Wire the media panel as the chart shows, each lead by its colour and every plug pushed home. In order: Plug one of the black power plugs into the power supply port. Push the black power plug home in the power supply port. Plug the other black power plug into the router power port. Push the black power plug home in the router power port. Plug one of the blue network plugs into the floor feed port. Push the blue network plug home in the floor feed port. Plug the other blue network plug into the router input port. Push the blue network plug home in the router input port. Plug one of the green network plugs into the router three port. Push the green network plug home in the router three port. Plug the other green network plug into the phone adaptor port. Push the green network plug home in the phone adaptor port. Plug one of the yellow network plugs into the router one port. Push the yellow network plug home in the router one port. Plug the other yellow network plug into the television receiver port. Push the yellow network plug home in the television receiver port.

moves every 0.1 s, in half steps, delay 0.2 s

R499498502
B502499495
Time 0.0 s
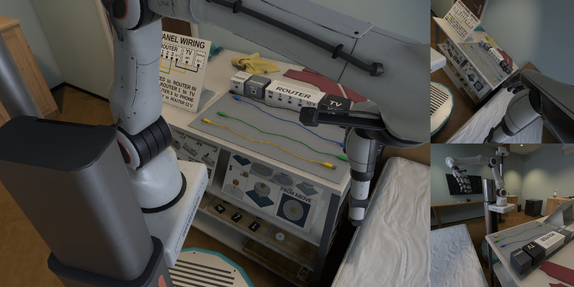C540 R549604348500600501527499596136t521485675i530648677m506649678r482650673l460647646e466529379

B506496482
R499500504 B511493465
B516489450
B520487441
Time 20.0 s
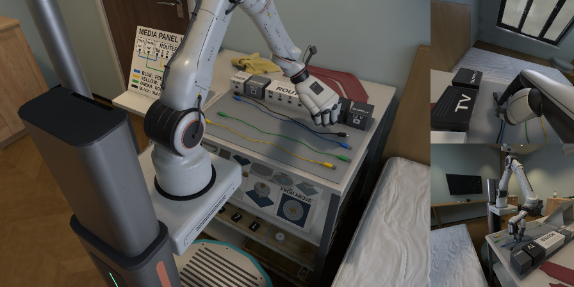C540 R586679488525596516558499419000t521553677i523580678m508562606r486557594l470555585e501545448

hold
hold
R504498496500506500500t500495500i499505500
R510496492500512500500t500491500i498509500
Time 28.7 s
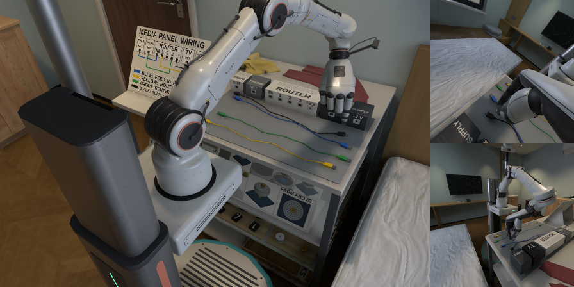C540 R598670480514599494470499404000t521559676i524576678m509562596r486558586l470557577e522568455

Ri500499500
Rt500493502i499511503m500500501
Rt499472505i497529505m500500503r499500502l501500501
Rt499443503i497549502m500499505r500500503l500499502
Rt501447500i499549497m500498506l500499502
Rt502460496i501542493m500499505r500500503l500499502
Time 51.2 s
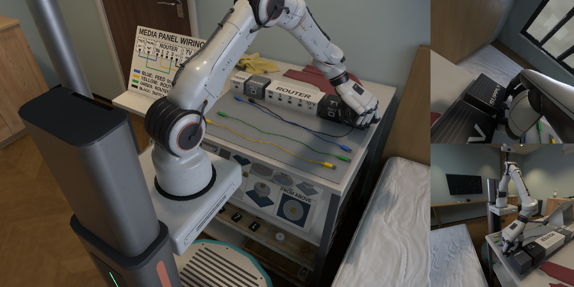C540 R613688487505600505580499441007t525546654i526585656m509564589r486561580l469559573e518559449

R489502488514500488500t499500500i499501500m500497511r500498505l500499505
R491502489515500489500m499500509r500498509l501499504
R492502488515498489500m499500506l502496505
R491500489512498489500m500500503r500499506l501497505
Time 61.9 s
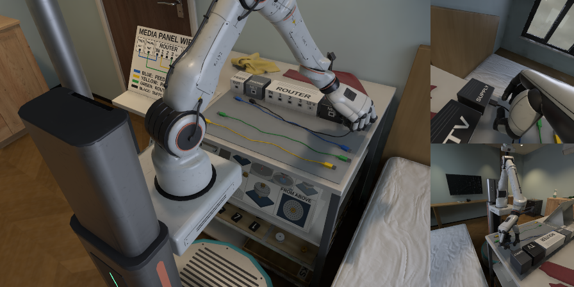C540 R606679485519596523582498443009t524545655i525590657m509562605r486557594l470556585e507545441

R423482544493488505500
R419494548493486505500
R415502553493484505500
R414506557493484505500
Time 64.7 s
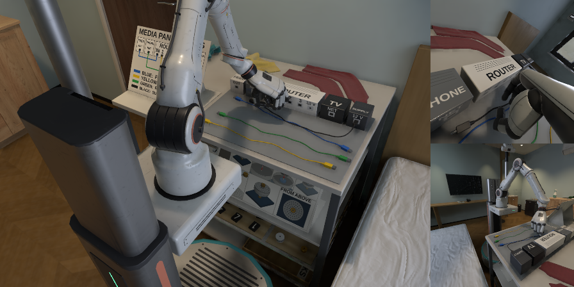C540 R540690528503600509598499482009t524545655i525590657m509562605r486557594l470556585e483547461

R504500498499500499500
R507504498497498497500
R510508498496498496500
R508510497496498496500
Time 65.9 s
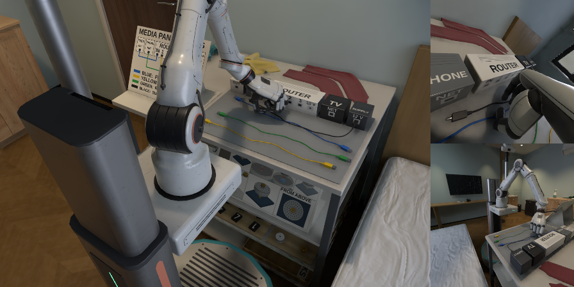C540 R539694525506600501600494497009t524545654i525590657m509562605r486557594l470556585e483548462

R478498488499478501500
R478496488499478501500
R480496490500480500500t500499501
R480498490500480500500
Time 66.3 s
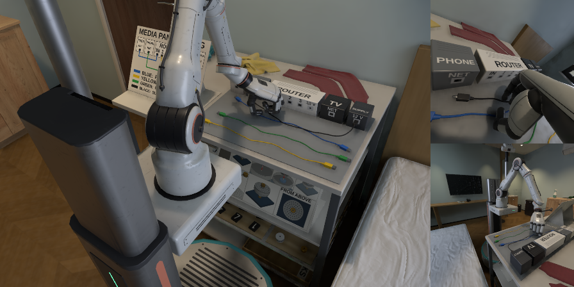C540 R534694523505600501599495514009t524545654i525590657m509562605r486557594l470556585e481545459

R481498488500480500500
R482498490500480500500
R482500490501482501500
R483500492501484501500
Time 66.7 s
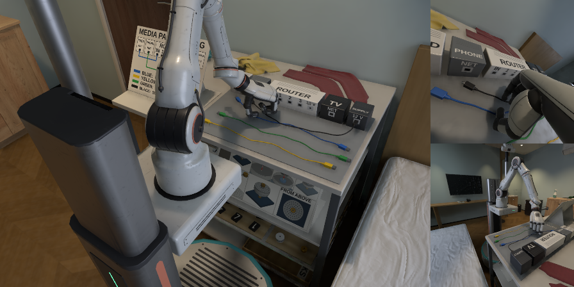C540 R530693521506600502596494529010t524545655i525590657m509562605r486557594l470556585e480542456

R487500494501488501500
R491500495500492500500
R496500496
hold
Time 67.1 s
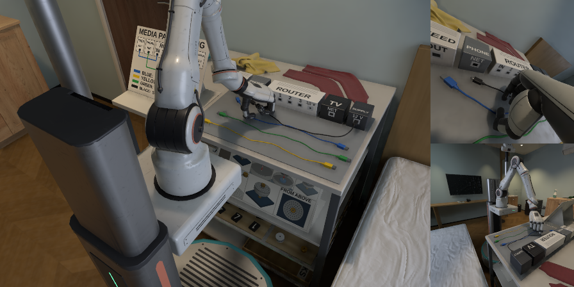C540 R527694520505600503592494539009t524545655i525590657m509562605r486557594l470556585e480541454

hold
R501492501t500499500
R503484503500504500500
R505480507500508500500
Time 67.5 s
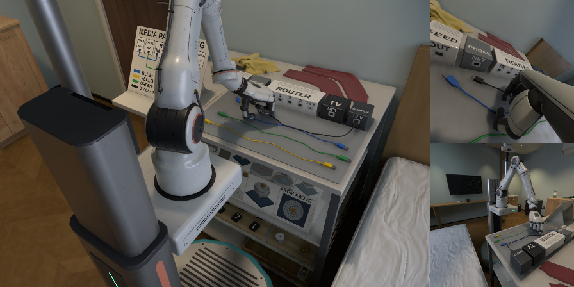C540 R527693520505600503592495538009t524545655i525590657m509562605r486557594l470556585e480541454

R505480512503512500500
R504484522503518500500
R500490530503524500500
R496496537503526500500
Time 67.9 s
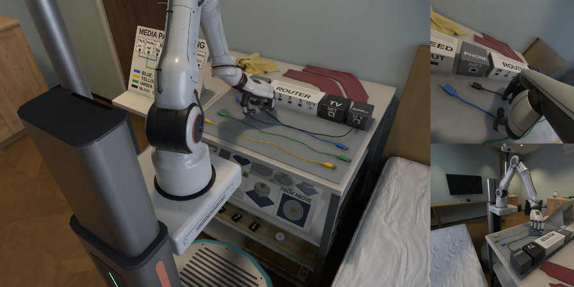C540 R528690523505600503595494529010t524544655i525590657m509562605r486557594l470556585e479541454

R494498540504526501500
R492496541504526501500
R494494540503526500500
R495498533503524500500
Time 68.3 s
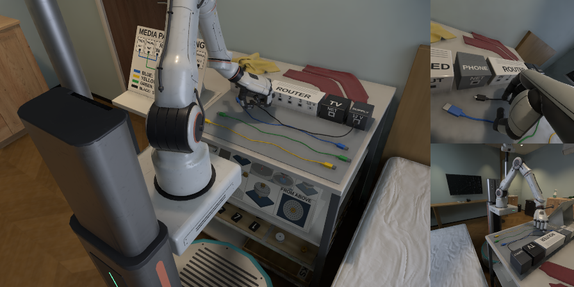C540 R527689532505600505599494509010t524544655i525590657m509562605r486557594l470556585e477545460

R494502527501520501500
R498506520501516501500
R499506513500510500500
R499504504
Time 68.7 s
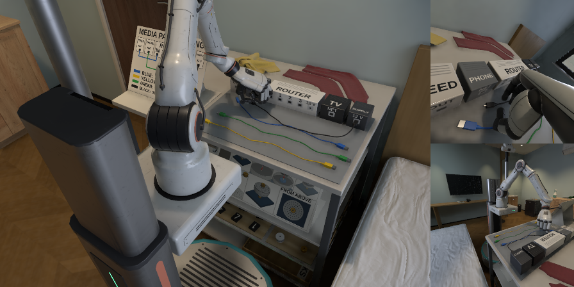C540 R526690539506600505600495492010t524544655i525590657m509562605r486557594l470556585e476550466

hold
hold
hold
R500498503501502501500
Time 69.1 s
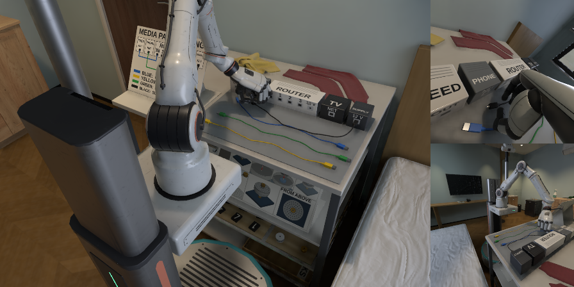C540 R525690540506600505599494491010t524544655i525590657m509562605r486557594l470556585e476551467

R497500506503504500500
R496504507501506499500
R495506509500506500500
R495508509500506500500
R493510505500506500500
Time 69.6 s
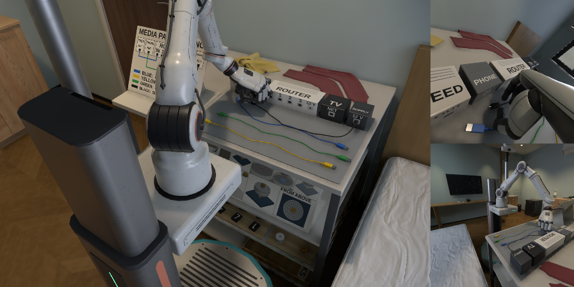C540 R525691542506600506599494487010t524544655i525590657m509562605r486557594l470556585e475553469

R493508499500500500500
R494506492497492500500
R492500485496486502500
R491498481496484502500
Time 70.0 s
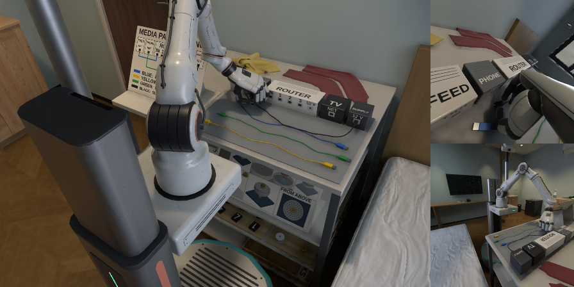C540 R523693542507600505599494486010t524544655i525590657m509562605r486557594l470556585e475555471

R492498479497484500500
R491500481499482499500
R488500481500480500500
R488498481499480501500
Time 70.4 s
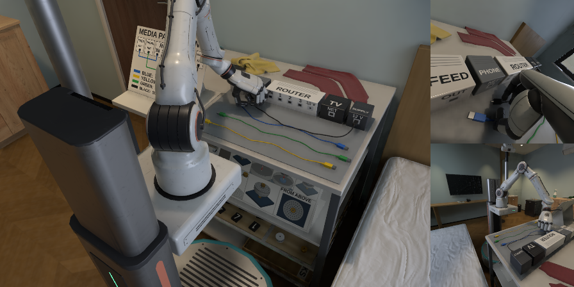C540 R521694539506600503600494498010t524544655i525590657m509562605r486557594l470556585e474551468

R491498481499482501500
R489498482500482500500
R489496482500482500500
R491496483500484500500
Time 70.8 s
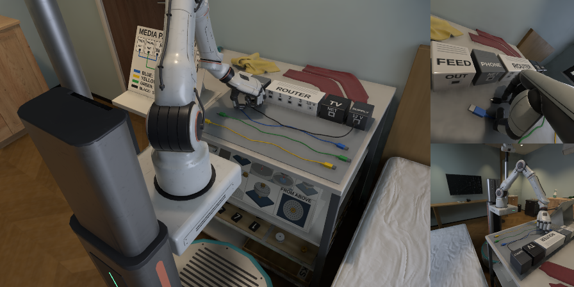C540 R518694535505600503599494515010t524544655i525590657m509562605r486557594l470556585e474548464

R495498488500488500500
R495498490499492501500
R498498493
hold
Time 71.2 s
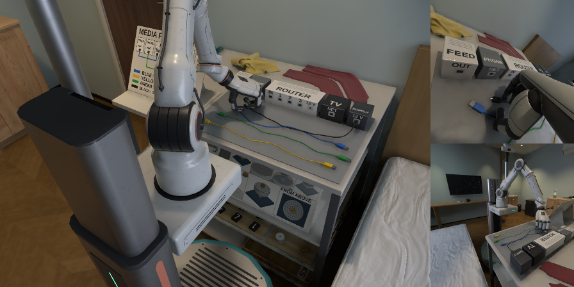C540 R517694533505600503597494524010t524544655i525590657m509562605r486557594l470556585e473546461

hold
hold
R504498504501492499500
R509496508501482499500
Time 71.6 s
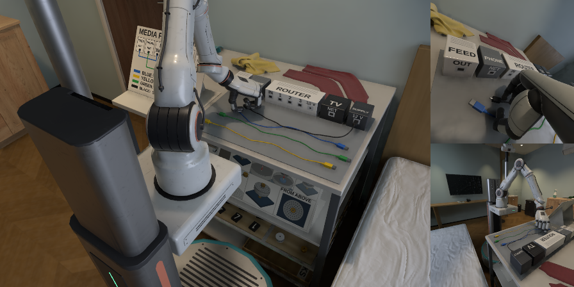C540 R517694532505600502597495525010t524544655i525590657m509562605r486557594l470556585e473545461

R509496508500480500500
R506498508500480500500
R498498509500478500500
R492498509500478500500
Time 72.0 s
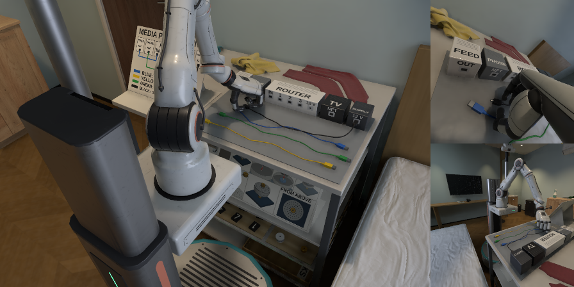C540 R518693534505600503593495537010t524544655i525590657m509562605r486557594l470556585e475545460

R493500507501482499500
R496504504503486500500
hold
hold
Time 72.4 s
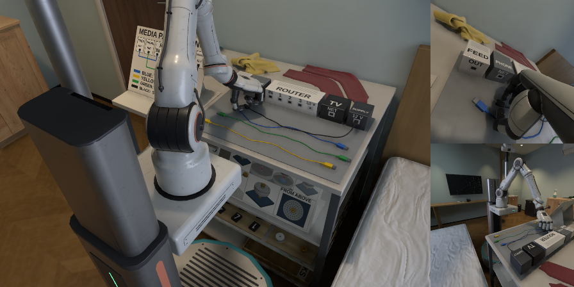C540 R517694537505600503586494550010t524544655i525590657m509562605r486557594l470556585e476545460

R500498497500500500500
hold
Rt500501500
hold
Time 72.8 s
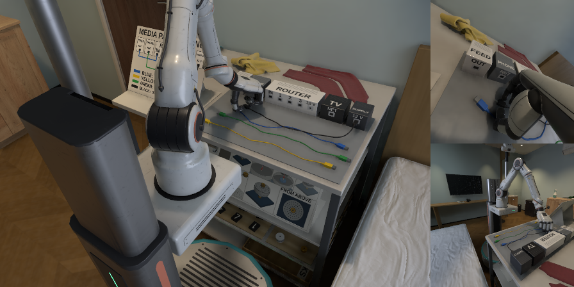C540 R516694537504600503585494552010t524544654i525589657m509562605r486557594l470556585e476545460

R501502499500494500500
R501504499500490500500
Ri500499500
Rt500500501
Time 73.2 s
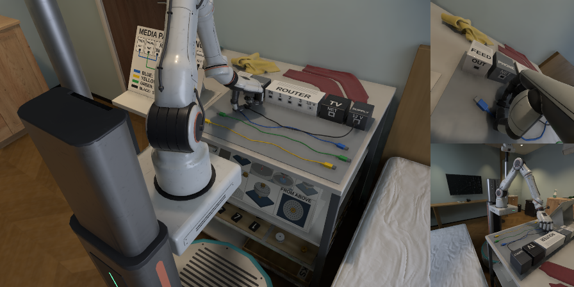C540 R517694537504600503583494555009t525545654i525589656m509562605r486557594l470556585e477545459

hold
hold
Rt500504500i501495500
hold
Ri501495500
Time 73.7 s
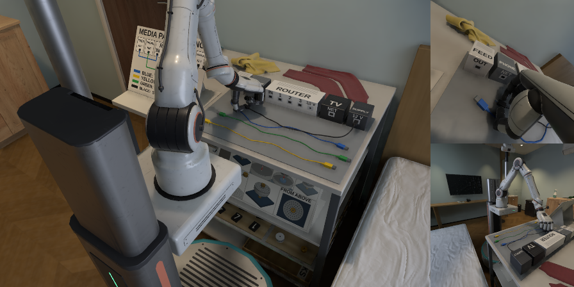C540 R516694537504600504583495556005t525547654i525586656m509562605r486557594l470556585e477545459

Rt500502500i500495500
Rt500502500
Rt500498500i499500500
Rt500501499i500498499m500500499r500500498l500500499
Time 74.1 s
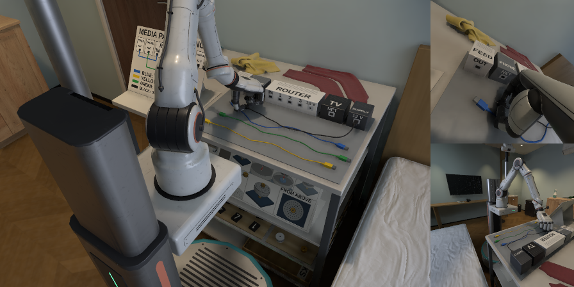C540 R517694537504600504583495556001t525549654i526582656m509562605r486557594l470556585e477545459

Rt500503499i500496499m500499495r500500496l501500496
Rr500500496
Rm500500495r500500496l501501496
Rt500504499m500500495r500500496l501501496
Rr500500496
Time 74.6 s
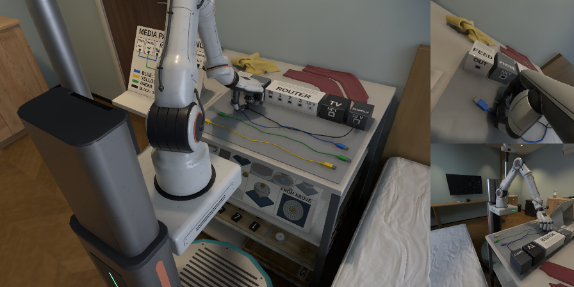C540 R517694537504600504583494556000t524549654i526581656m509561600r486557590l470556581e477545459

Rm500500496r500501496l500501497
Rm500501496r500501496l500501497
hold
R500498497i501497499m500502498r500501497l500501498
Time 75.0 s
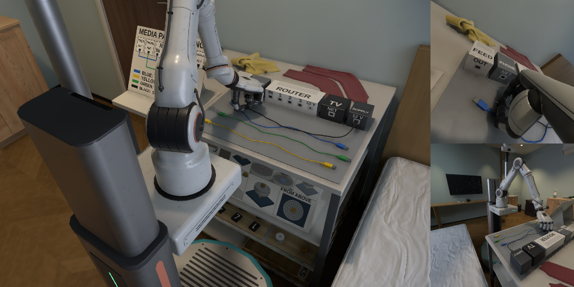C540 R517694537504600504583494556000t524550654i526581656m509562594r486558584l470557576e477545459

R500490497
R501484496m500501499r499502498
R501480496
R501480499
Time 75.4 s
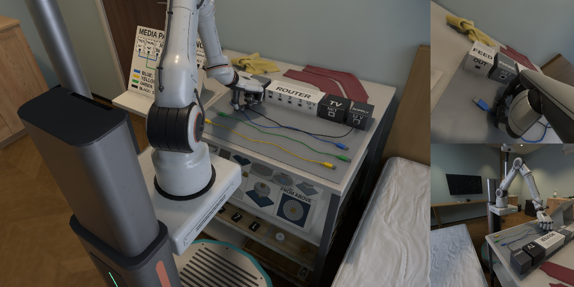C540 R516693537504600503583495556001t524550654i526581657m509564592r486559582l469558574e477544458

R501480499
R500480500
R499478499
R499482499
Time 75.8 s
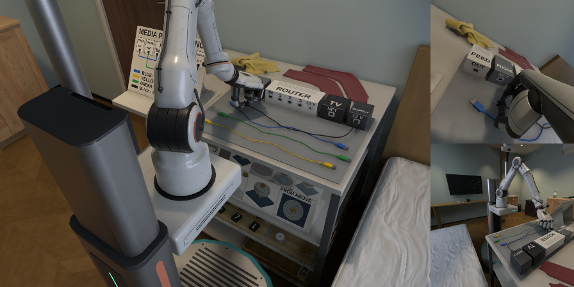C540 R517690537504600504583494556001t524550654i526581657m509564591r485560581l469559574e476542456

hold
hold
hold
R501498499500504500500t501506498i501494497
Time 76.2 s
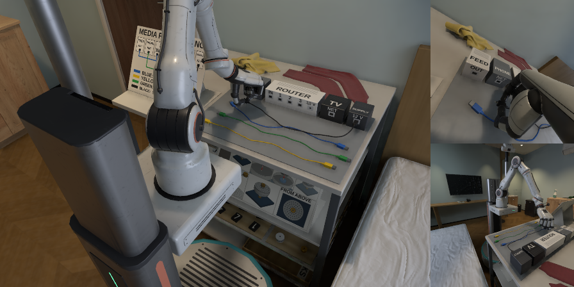C540 R516687537504600503583494556001t524550654i526581657m509564591r485560581l469559574e476541454

R504498498500510500500t501509497i501491496
R506496497500518500500m500500499r500501499l500500499
R508496494500524500500m500500498r500501498l500501499
R511498491500526500500l500501499
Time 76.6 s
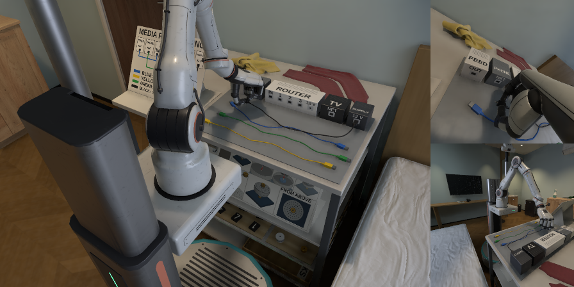C540 R517687537504600503587495549000t524551654i526580657m509564591r486560581l469559574e475541455

R514498491500528500500r500501499
R517496491499530499500
R519496491499530499500
R522496488497530500500
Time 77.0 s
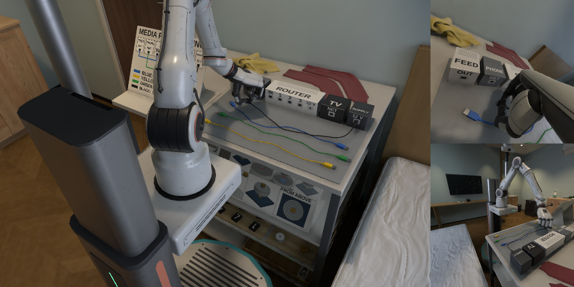C540 R520687536505600503595495532000t524551654i526580657m509564590r486561580l469560573e475543457

R523498486497530500500
R525498487500530500500
R526498489500530500500
R528496487499530499500
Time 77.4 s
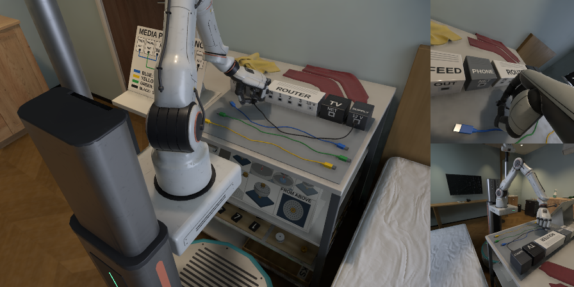C540 R525686533505600500599495509000t524551654i526580657m509564590r486561580l469560573e476545460

R528496484499530499500
R530496481500530500500
R534496480500530500500
R539496481499530499500
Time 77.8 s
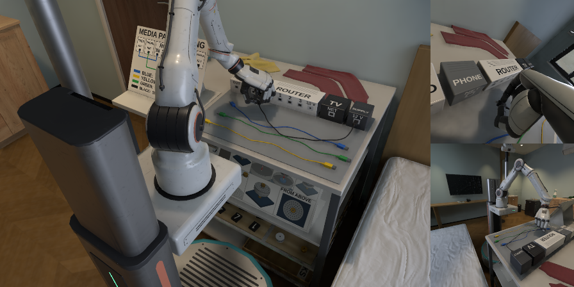C540 R531686531505600499599495486000t524551654i526580657m509564590r486561580l469560573e478548463

R541498478499530499500
R544500475500530500500
R544500475500530500500
R544502475500528500500
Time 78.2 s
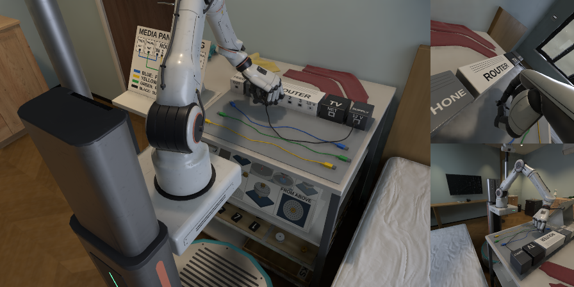C540 R540686526505600498593495463000t524551654i526580657m509564590r486561580l469560573e483551465

R543502477499524499500
R541500475499516499500
R538500475500510500500
R538498473500508500500
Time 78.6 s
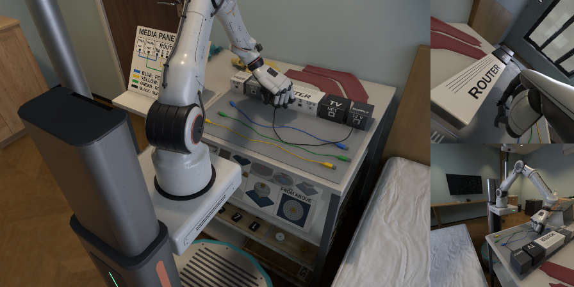C540 R551686520504600496583495445000t524551654i526580657m509564590r486561580l469560573e489554466

R540500471500508497500
R541500470500508497500
R541500470500508500500
R542500471500508500500
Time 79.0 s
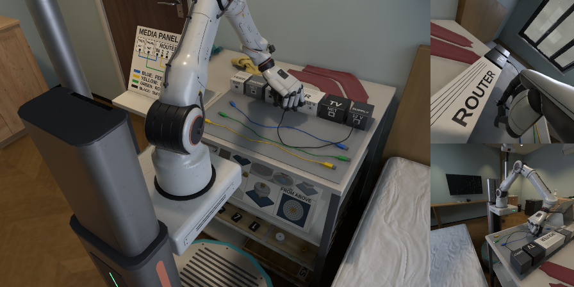C540 R558687515504600496580494441000t524551654i526580657m509564590r486561580l469560573e493555464

R540502474500506500500
R537504477499504499500
R533502481500504497500
R528502487
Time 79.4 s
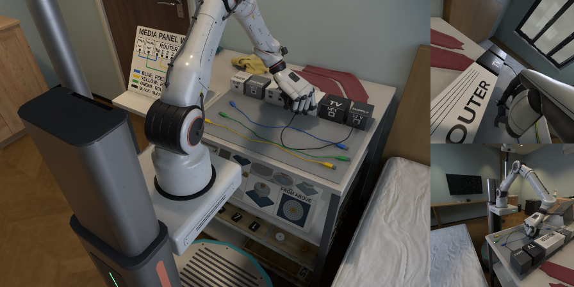C540 R567687510503600496577495436000t524551654i526580657m509564590r486561580l469560573e498556463

R519500493
R510500498500500500500
hold
hold
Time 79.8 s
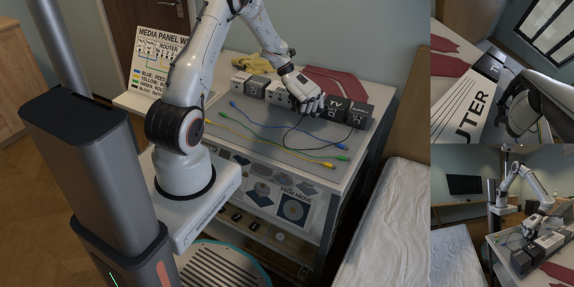C540 R573688508504600496576495435000t524551654i526580657m509564590r486561580l469560573e501557463

hold
hold
R503498503
R506500505
R507498507
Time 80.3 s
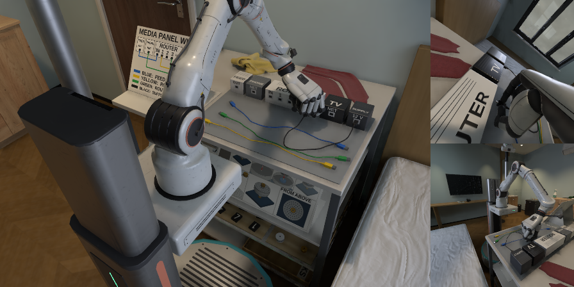C540 R573688508504600496576494435000t524551654i526580657m509564590r486561580l469560573e501557463

R506496505
R505496507
R505498507
hold
